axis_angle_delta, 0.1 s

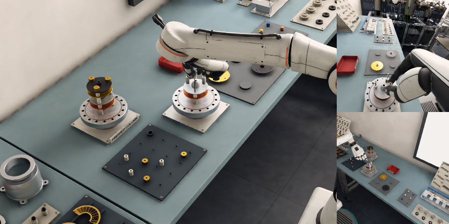R 591 -97 179, 37 -20 -91, -49 -87 0, 0, tips 23 52 177, 23 79 178, 9 64 89, -14 61 79, -31 60 72. Base. Camera 3 968 1079, 41 -63 -66, -86 -51 -5

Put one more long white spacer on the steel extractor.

position: 0.1 -0.1 -2.7; rotation: -0.31 0.87 -0.38 0.1; gripper: 0.0; thumb: 0.1 1.0 -0.3; index: 0.1 -0.9 -0.3; middle: 0.0 -0.1 0.0; ring: 0.0 0.0 0.0; little: 0.1 0.0 0.1
base: 0.0 0.0 0.0
